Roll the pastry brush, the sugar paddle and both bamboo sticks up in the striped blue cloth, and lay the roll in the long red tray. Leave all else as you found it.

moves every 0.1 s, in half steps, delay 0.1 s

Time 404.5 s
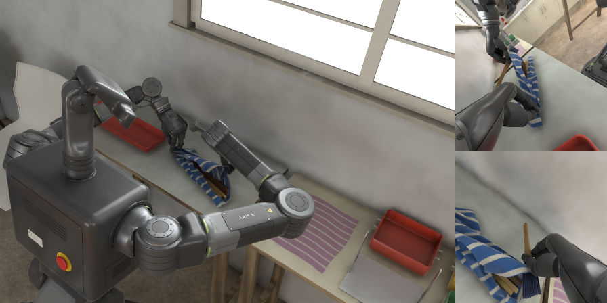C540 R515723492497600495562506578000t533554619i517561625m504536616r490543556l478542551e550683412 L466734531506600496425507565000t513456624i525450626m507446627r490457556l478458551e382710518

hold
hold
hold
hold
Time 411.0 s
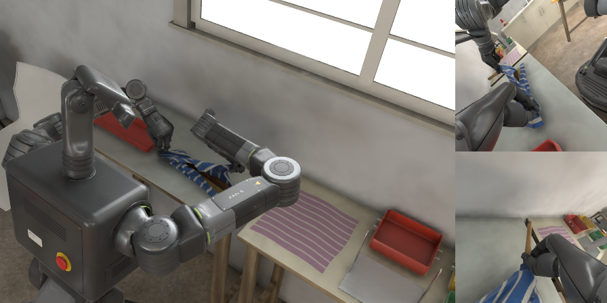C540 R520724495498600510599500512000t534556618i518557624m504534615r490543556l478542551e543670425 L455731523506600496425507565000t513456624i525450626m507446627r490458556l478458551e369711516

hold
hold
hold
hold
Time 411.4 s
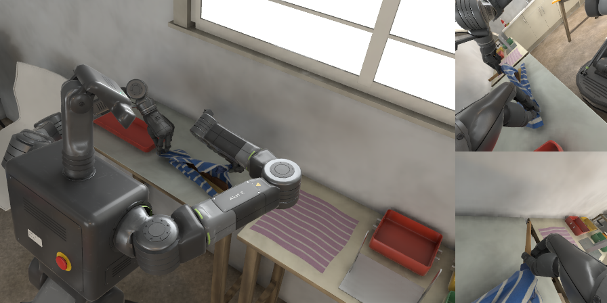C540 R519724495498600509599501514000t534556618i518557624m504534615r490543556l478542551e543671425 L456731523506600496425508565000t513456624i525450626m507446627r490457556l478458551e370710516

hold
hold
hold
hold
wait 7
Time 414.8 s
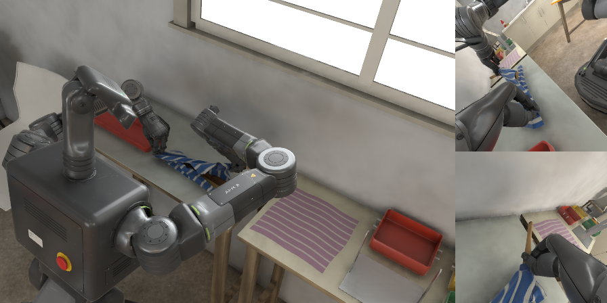C540 R520724496497600510600503494000t535556618i517555624m505537616r490543556l478542551e540665428 L452731521506600496425508565000t513456624i525450626m507446627r490457556l478458551e366711516

R514496496500510500500e496486500 L485500499
R514494496500510500500e495482502 L485500499
R499498497500500500500e500504500 L501498498500500500500
hold
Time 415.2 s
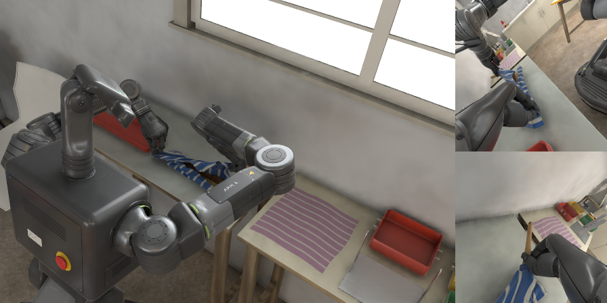C540 R520724496497599510599504489000t535556618i517555624m505537616r490543556l478542551e539663429 L451730520507600496425508565000t513456624i525449626m507446627r490457556l478458551e364710515

hold
hold
hold
L494500499
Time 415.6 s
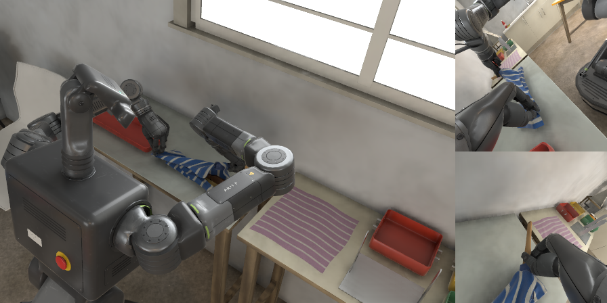C540 R519725496497599510599504490000t535556618i517555624m505537616r490543556l478542551e539664429 L452730520508600495425509565000t513456624i525450626m507446627r490457556l478458551e365710515

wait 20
R509496496 L494500499
hold
R512496495500504500500 L492500498
hold
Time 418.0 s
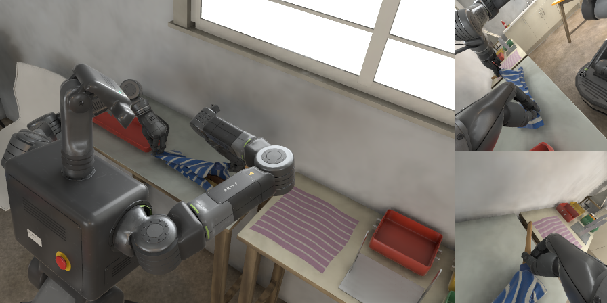C540 R519724496497599510599504490000t535557617i517555624m505537616r490543556l478542551e539664429 L452730520508600495425509565000t513456624i525450626m507446627r490458556l478458551e365710515

R514498496500506500500 L489500499
R514498496500506500500
R515496497500506500500 L489500499
R515496497500506500500 L488500501
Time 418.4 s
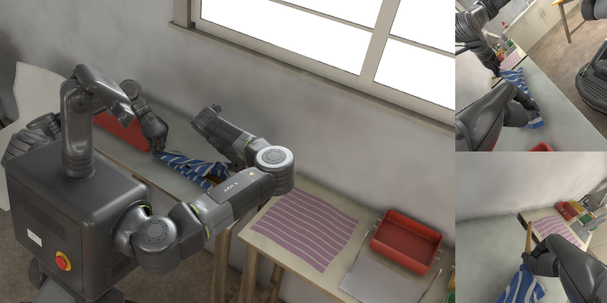C540 R520725496496599510599505488000t535556618i517555624m505537616r490543556l478542551e539665429 L451730520508600495425509565000t513456624i525450626m507446627r490457556l478458551e364710515

R514496494500508500500 L488500501
R514496494 L488500501
R517494493501506498500e502490496 L487502500
R517494493501508498500e502484496 L487502500502500505500
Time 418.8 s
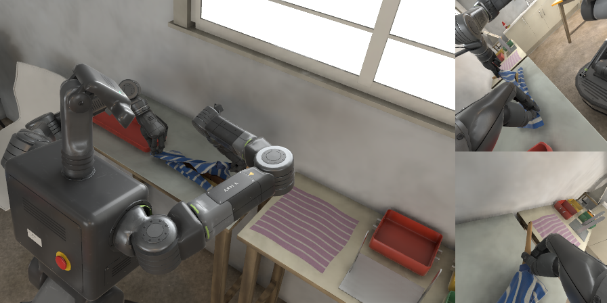C540 R520725497496599510599505485000t535556618i517554623m505537616r490543556l478542551e539665430 L451730520508600495425509565000t513456624i525449626m507446627r490457556l478458551e364710515

R517494493e499482497 L487502500
R519494494500508500500e500486496 L486500501
R522492493500508500500 L484500501
R522496493500508500500
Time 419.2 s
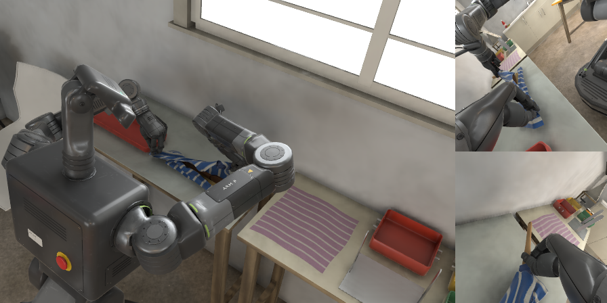C540 R521724497496599511598505483000t535556618i518553623m505537616r490543556l478542551e538662430 L450729520508600496424509565000t513455624i525449626m507446627r490457556l478458551e363710515

R499496497500498500500 L501496498500500500500
L503496499i492524488
R502496496
hold
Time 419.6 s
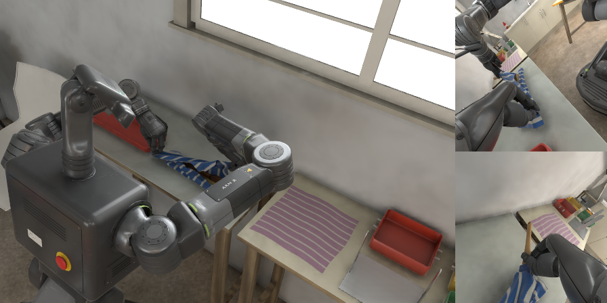C540 R520725497496599510598506484000t535556618i518553623m505537616r490543556l478542551e537662430 L451729519509599495424510564000t513455624i525449626m507445627r490457556l478458551e364710515

hold
hold
hold
hold
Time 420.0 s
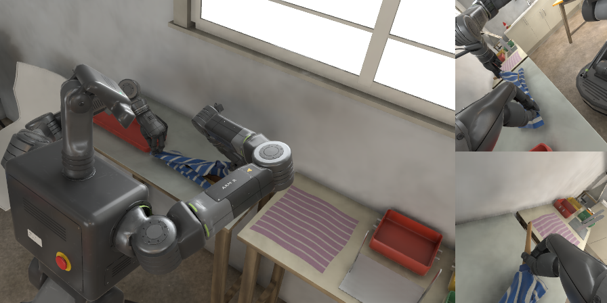C540 R520725497496599510598506484000t535556618i518553623m505537616r490543556l478542551e537662430 L451729519509600495424510565000t513455624i525449626m507445627r490457556l478458551e364710515

hold
hold
hold
hold
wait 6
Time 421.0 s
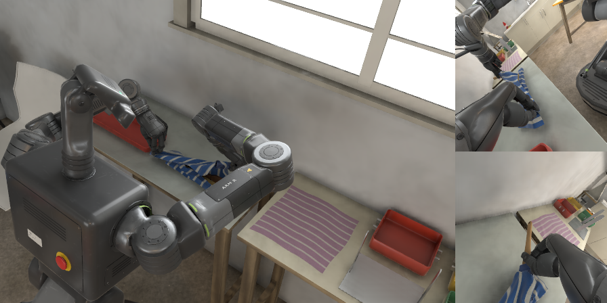C540 R520725497496599510598506484000t535556617i518553623m505537616r490543556l478542551e537662430 L451729519509600495424510565000t513455624i525449626m507445627r490457556l478458551e364710515

hold
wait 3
R507496495501498498500 L496500500
R506498497502492496500 L497500501
R505498498502484496500 L499500502
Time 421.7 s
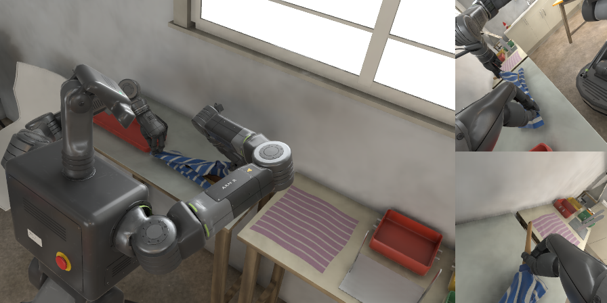C540 R520725497496599510599506484000t535557617i518553623m505537616r490543556l478542551e538662430 L451729519509600495424510565000t513455624i525449626m507445627r490457556l478458551e364710515

R504498500502478496500 L500502500
R504498502502472496500 L502502501503502504500
R501500503503470495500 L502502501
R501500503501468494500 L504500502
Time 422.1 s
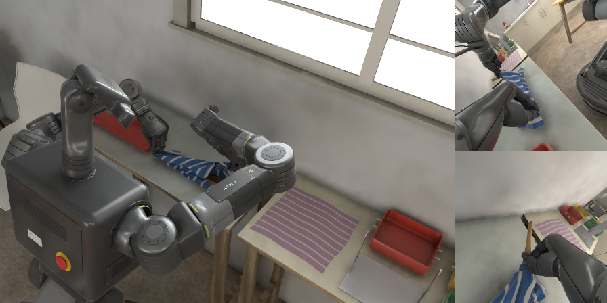C540 R519725498496599511600504499000t535557617i518553623m505537616r490543556l478542551e539661428 L452729520508600496424509565000t513455624i525449626m507446627r490457556l478458551e365710515

R501498503501468494500 L504500500501500503500
R501496503502466496500 L506500501
R501496503502466496500e513492480 L506500501501500503500
R501498503502466496500e511492479 L506500501
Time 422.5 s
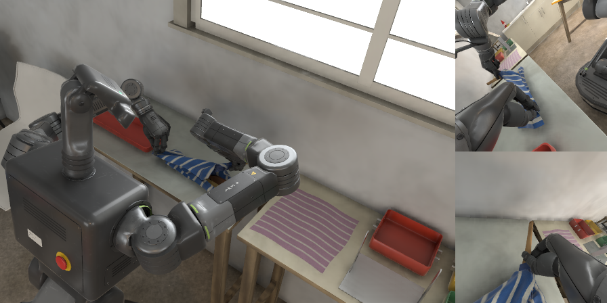C540 R519725499497599511598500521000t535558617i517554623m505537616r490543556l478542551e541661426 L453729520507600496424508565000t513455624i525449626m507446627r490457556l478458551e366710516

R499498502502466496500 L506500501501502503500
R501496503502468496500 L506498501
R499500502500466496500 L506502501
R500498504502466496500 L508500502
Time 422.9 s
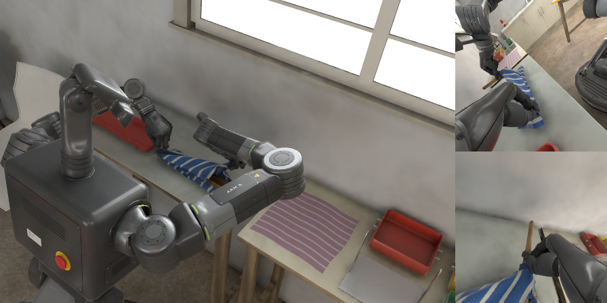C540 R518725500498599511591498542000t535559616i517554624m505537616r490543556l478542551e543660422 L454730521506600496425507566000t513455624i525449626m507446627r490457556l478458551e368710516

R500496504502466496500 L508500502501500503500
R498496504502466496500 L506500501
R498496504502466496500 L506498501
R496496503502466496500e511496479 L505498503
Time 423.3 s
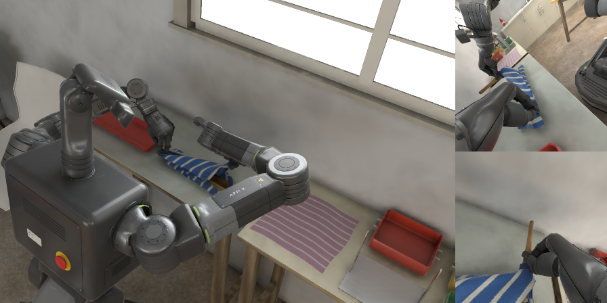C540 R518725501498599511579495561000t535559616i517555624m505537616r490543556l478542551e545660418 L456730522505600496425506566000t513455624i525449626m507446627r490457556l478458551e370710516

R496498503502466496500 L505498503
R496498503501466498500 L504500505
R499494502501466498500 L504496505
R496496498501466498500 L505500503
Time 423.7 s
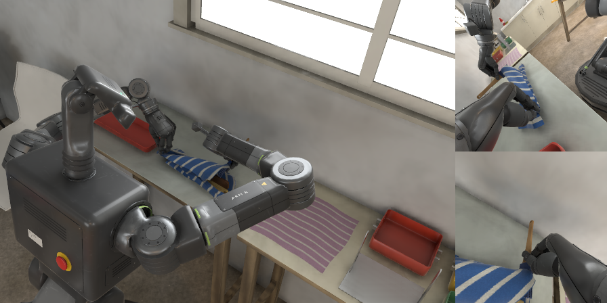C540 R517725502498599511563493577000t535559616i517555624m505537616r490543556l478542551e548660414 L457730523505600496425506566000t513455624i525449626m507446627r490457556l478458551e372710517

R494498499503466499500 L505500503
R494498499503466499500 L507500504
R495498502503466499500e508498481 L506500506
R493496501504466497500 L504500505
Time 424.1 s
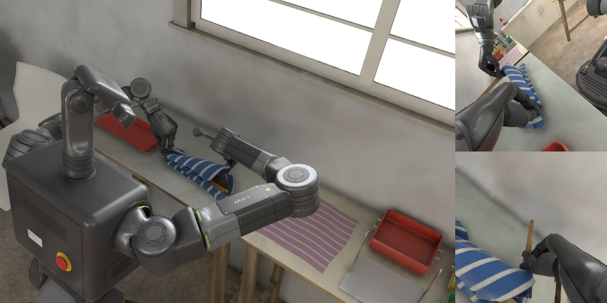C540 R516725503496599511544492590000t535560616i517555624m505537616r490543556l478542551e550661410 L458731524505600496425506566000t513455624i525449626m507446627r490457556l478458551e373710517

R493496501503466499500 L503500504
R493496501503466499500 L504496505
R494498499503466499500 L505498503
R492498498503466499500 L505500503
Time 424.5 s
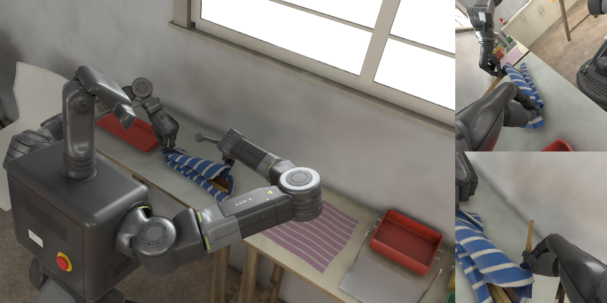C540 R515725503495599511522490597000t535560616i517555624m505537616r490543556l478542551e551661407 L459731525505600496425506566000t513455624i525449626m507446627r490457556l478458551e375710518

R494498499503466499500e500494491 L505500503
R493496501503466499500 L504500505
R493496501503466499500 L504500505
R492502498503470499500 L503504504
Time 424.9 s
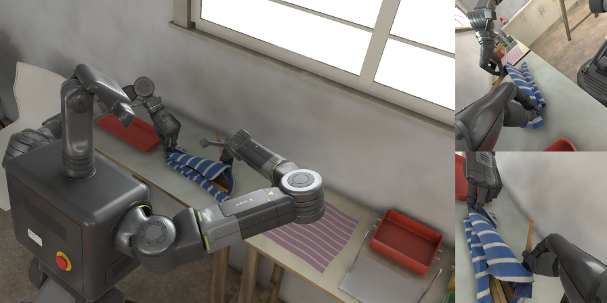C540 R514724504493599512499488599000t535560616i517555624m505537616r490543556l478542551e551660405 L460731526505600497425506566000t513455624i525449626m507446627r490457556l478458551e376709517

R495498502503472499500 L504498505
R497496501503478499500 L503496504
R496496498502484501500 L502498501
R499496497
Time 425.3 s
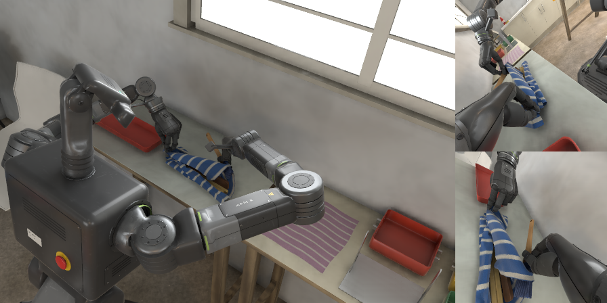C540 R513725504492599511480487597000t535560616i517555624m505537616r490543556l478542551e551661405 L461731527505600496425506566000t513455624i525449626m507446627r490457556l478458551e377709518

hold
R498496499
hold
hold
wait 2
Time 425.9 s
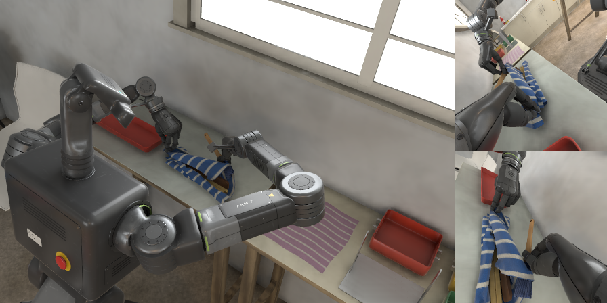C540 R513725504491599511477487596000t535560616i517555624m505537616r490543556l478542551e551662405 L461732528505600497425506566000t513455624i525449626m507446627r490457556l478458551e377709518

R499498497
R500498496 L498498499
R504498493 L497498501
R505496491 L496498503
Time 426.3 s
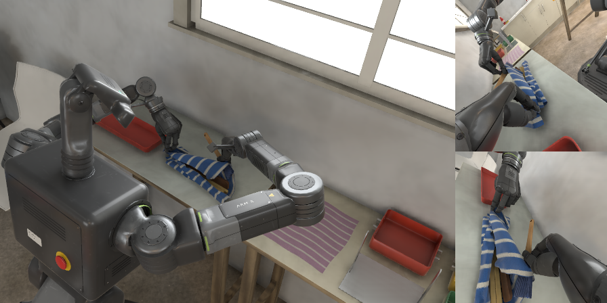C540 R513725504491599511477487596000t535560616i517555624m505537616r490543556l478542551e552662404 L461732528505600497425506566000t513455624i525449626m507446627r490457556l478458551e377709518

R506496489 L496498503
R506498489 L494498503
R508498489 L494498503
R507498490500498500500t487509494i502490495m500499499 L494498503
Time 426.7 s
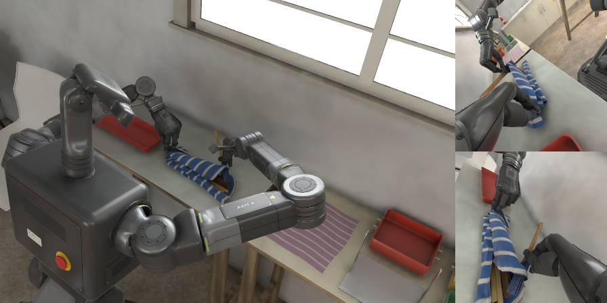C540 R514725502491599511477487596000t534568611i518549621m505537616r490543556l478542551e552662403 L461732528505600496425506566000t513455624i525449626m507446627r490457556l478458551e377709518

R507498490t490504498 L495498502
R507498490t489504498i501493497 L494498503
R507498488t487505497 L495498504
R507498488t486506497 L495498504498500499500
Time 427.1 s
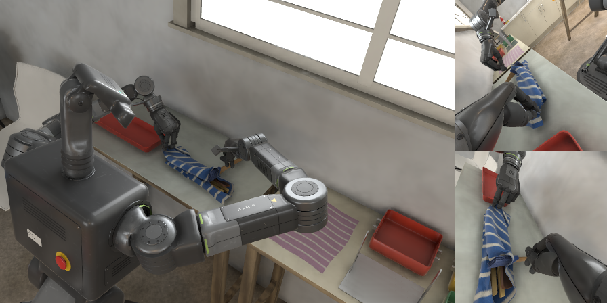C540 R515725501491599511476487596000t534570610i521546620m505536616r490543556l478542551e553663401 L460732529505600496425506566000t513455624i525449626m507446627r490457556l478458551e376709518

R507498488 L496498503
R506498489 L495498504
R506498489 L495498504
R508498489 L495496504501500498500
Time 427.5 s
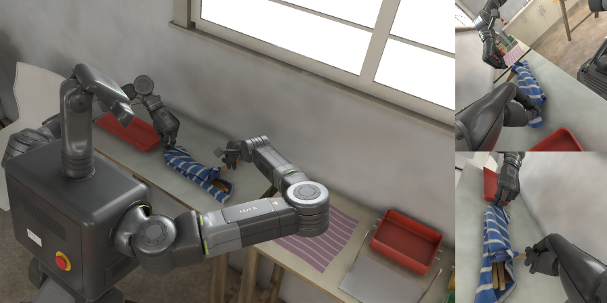C540 R517725499491599511476487596000t535569610i521546620m505536616r490543556l478542551e554663398 L459732530505600496425507566000t513455624i525449626m507446627r490457556l478458551e376709518

R508498489e501494494 L496498503
R507498490e500494496 L496498503
R506498494e501498498 L496498503
R505496496e501502498 L496496503
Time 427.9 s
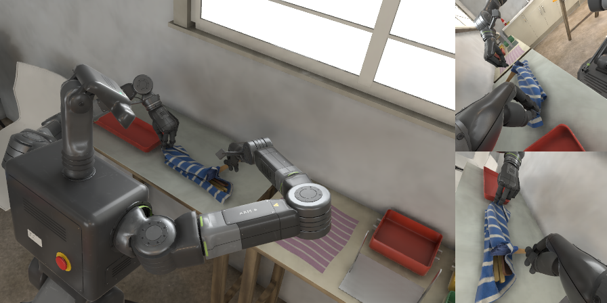C540 R519725497491599511476487596000t535569610i521546620m505536616r490543556l478542551e554663396 L459732531506600496425507566000t513455624i525449626m507446627r490457556l478458551e376709518

R503500495498500499500e500504500
L500496500
hold
hold
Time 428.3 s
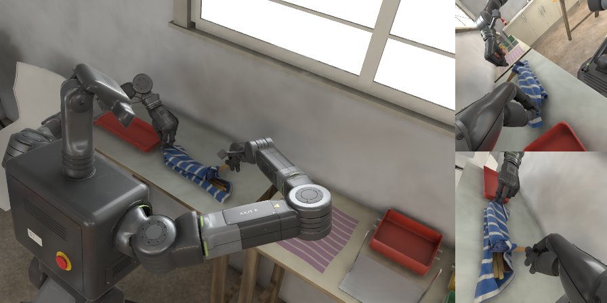C540 R520724496491599511476488596000t535569610i521546620m505536616r490543556l478542551e554662396 L458731532506600496425507566000t513455624i525449626m507446627r490457556l478458551e375708518

hold
R498496499
Rt488506497m500500501
R496494498500498500500t486496503i500501500m500508504r500499502l500499501
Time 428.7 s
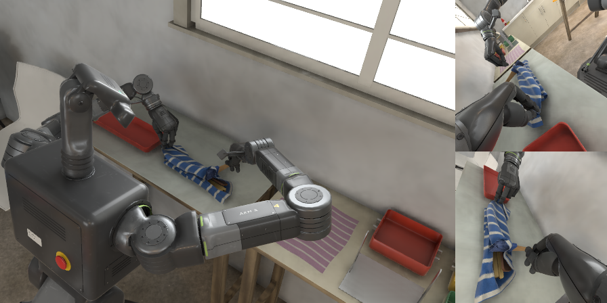C540 R520725496491599510476488596000t535569610i521546620m505536616r490543556l478542551e554663396 L458732532506600496425507566000t513455624i525449626m507446627r490457556l478458551e376708518

R496494500500496500500t483472512i502515504m501523508r500499504l500499503
R495492502498492499500t486461514i502520505m501528508r500498508l501497506
R495490502496490498500t486456515i502519505m501522505l501498507
R494486503496488498500t486464511i502519504m501515502
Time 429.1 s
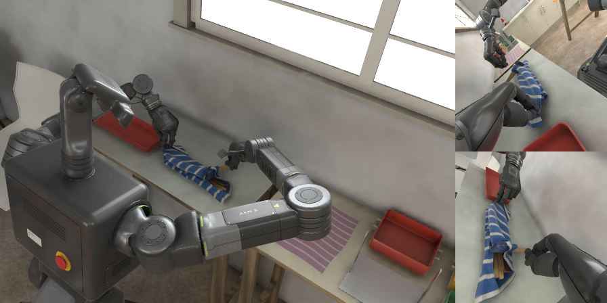C540 R519724497491599510474488596000t533559614i521549621m506557623r490541561l478540554e554663396 L458732532506600496425507566000t513455624i525449626m507446627r490457556l478458551e376708518

R493484505496484500500t489483502i501511501r500500502
R491482504496482500500t494494500i501506500m500504500r500500502
R491482504494482499500
R488482505494482499500
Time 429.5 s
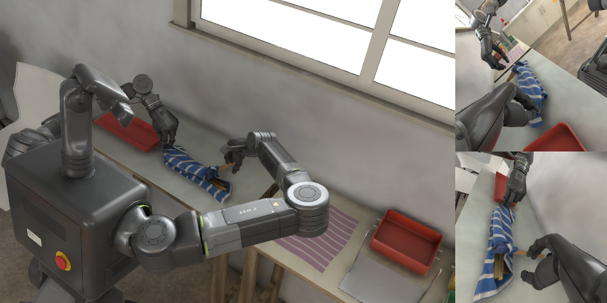C540 R518721497491599506464491593032t516524624i523570625m507571625r490540565l479539559e553664399 L458732532506600496425507566000t513455624i525449626m507446627r490457556l478458551e376708518

R487486507496480500500
R486490504496480500500
R485494503496480500500
R484494505496482500500
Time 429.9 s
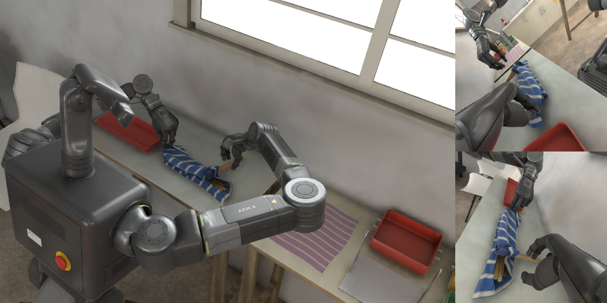C540 R516719499491600501452495588034t515522625i524571625m506571625r490540566l479539559e552665403 L458732532506600496425507566000t513455624i525449626m507446627r490457556l478458551e376708518

R483498507497482501500
R483496507497482501500e491502529
R483496507497480501500
R483496507496480500500
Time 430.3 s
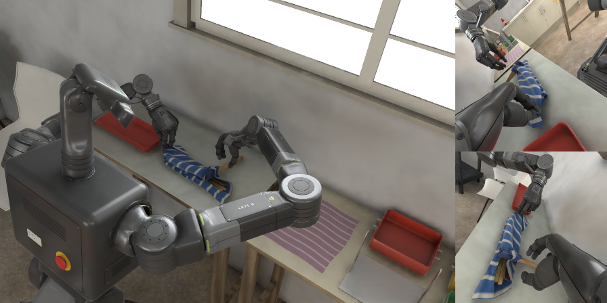C540 R512719500490600497441497581034t515522625i524571625m506571625r490540566l479539559e551666408 L458732532506600496425507566000t513455624i525449626m507446627r490457556l478458551e376709518

R483498507496480500500
R482498504497482501500
R482500504497482501500
R485506503497482501500
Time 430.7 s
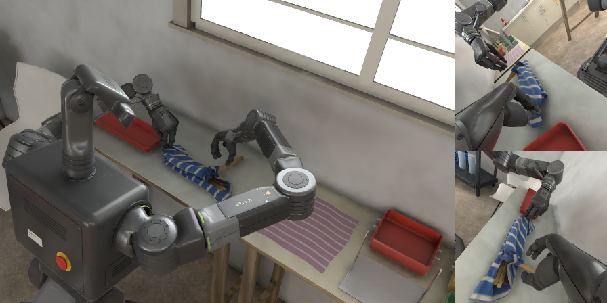C540 R509719501491599493431499572034t515522625i524571625m506571625r490540566l479539559e549667413 L458732532506600496425507566000t513455624i525449626m507446627r490457556l478458551e376709518

R486514504496484500500
R491518504497488501500
R493520501498490499500
R498516499498492499500
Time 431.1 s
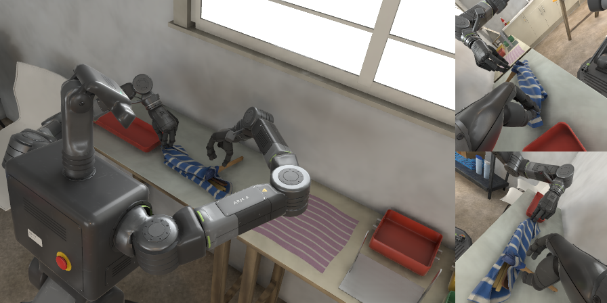C540 R507721502492599490423500564034t515522625i524571625m506571625r490540566l479539559e547670418 L458732532506600496425507566000t513455624i525449626m507446627r490457556l478458551e376709518

R498510499
R498504499500498500500
hold
hold
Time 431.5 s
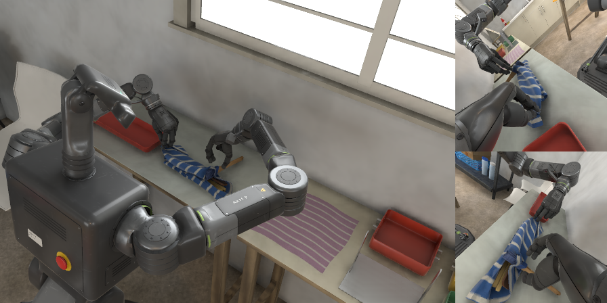C540 R506724503492599489421501561034t515522625i524571625m506571625r490540566l479539559e546671420 L458732532506600496425507566000t513455624i525449626m507446627r490457556l478458551e376709518

hold
hold
hold
hold
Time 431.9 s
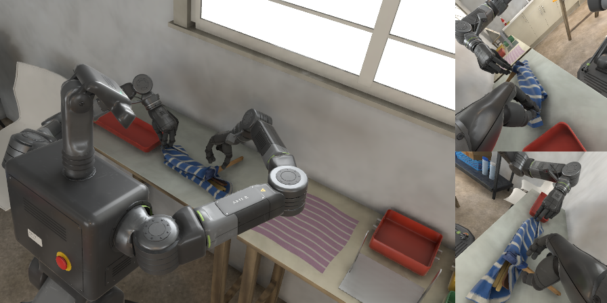C540 R506724503492599489421501561034t515522625i524571625m506571625r490540566l479539559e546671420 L458732532506600496425507566000t513455624i525449626m507446627r490457556l478458551e376709518

R502498496
hold
hold
hold
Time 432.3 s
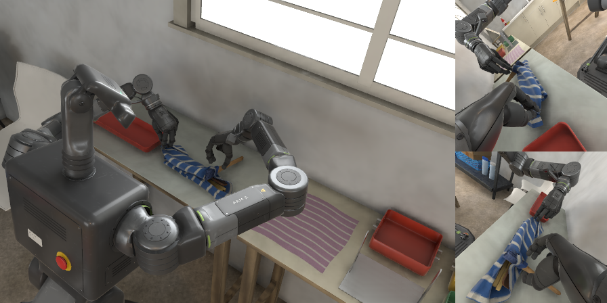C540 R507724502492599489421501561034t515522625i524571625m506571625r490540566l479539559e546671420 L458732532506600496425507566000t513455624i525449626m507446627r490457556l478458551e376709518

hold
hold
hold
hold
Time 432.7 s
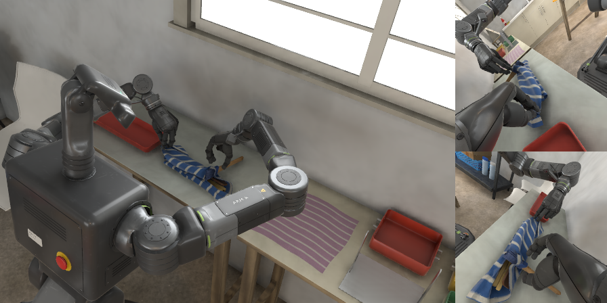C540 R507724502492599489421501561034t515522625i524571625m506571625r490540566l479539559e546672420 L458732532506600496425507566000t513455624i525449626m507446627r490457556l478458551e376709518

hold
R499500497
R499504497
R499508497
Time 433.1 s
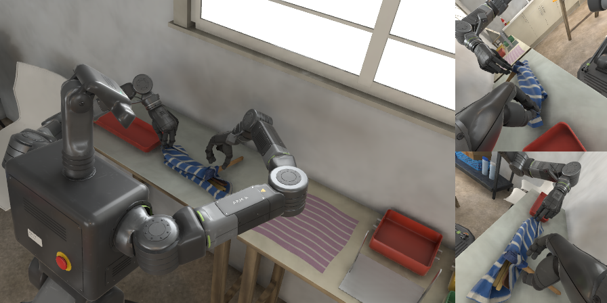C540 R506724502492599489421501561034t515522625i524571625m506571625r490540566l479539559e546672420 L458732532506600496425507566000t513455624i525449626m507446627r490457556l478458551e376709518

R501510498
R502510496
R500510496e499500502
R497508496
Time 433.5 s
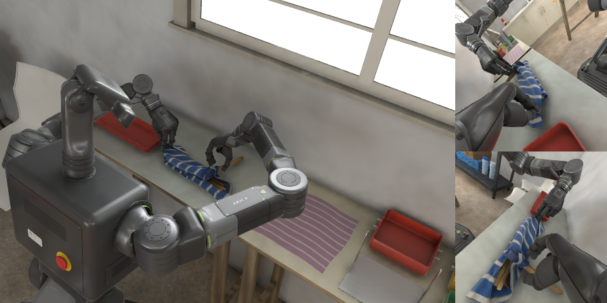C540 R507727502492599489421501561034t515522625i524571625m506571625r490540566l479539559e546673420 L458732532506600496425507566000t513455624i525449626m507446627r490457556l478458551e376709518

R497508496
R499510497
R501512498
R501508498
